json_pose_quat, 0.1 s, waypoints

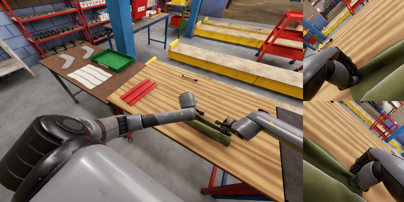R 588 -164 17, 1 1 -100, 100 -9 1, 4, tips 17 35 123, 24 55 125, 6 55 124, -13 55 121. L 615 50 17, 2 -1 -100, -100 9 -2, 4, tips 17 -35 124, 24 -56 125, 6 -56 125, -13 -41 67. Base. Camera 114 41 622, 56 34 -76, 52 -85 0
{"right": {"position": [0.588, -0.164, 0.017], "rotation": [0.000, 0.737, 0.676, 0.004], "gripper": 0.004, "thumb": [0.017, 0.035, 0.123], "index": [0.024, 0.055, 0.125], "middle": [0.006, 0.055, 0.124], "ring": [-0.013, 0.055, 0.121]}, "left": {"position": [0.615, 0.050, 0.017], "rotation": [0.004, -0.676, 0.737, -0.008], "gripper": 0.004, "thumb": [0.017, -0.035, 0.124], "index": [0.024, -0.056, 0.125], "middle": [0.006, -0.056, 0.125], "ring": [-0.013, -0.041, 0.067]}, "base": [0.000, 0.000, 0.000]}

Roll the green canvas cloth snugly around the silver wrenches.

{"right": {"position": [0.588, -0.166, 0.011], "rotation": [-0.002, 0.735, 0.678, 0.002], "gripper": 0.001, "thumb": [0.017, 0.042, 0.124], "index": [0.023, 0.048, 0.124], "middle": [0.006, 0.047, 0.125], "ring": [-0.013, 0.048, 0.121]}, "left": {"position": [0.614, 0.052, 0.011], "rotation": [0.005, -0.675, 0.737, -0.003], "gripper": 0.001, "thumb": [0.017, -0.043, 0.124], "index": [0.024, -0.057, 0.124], "middle": [0.006, -0.048, 0.125]}}
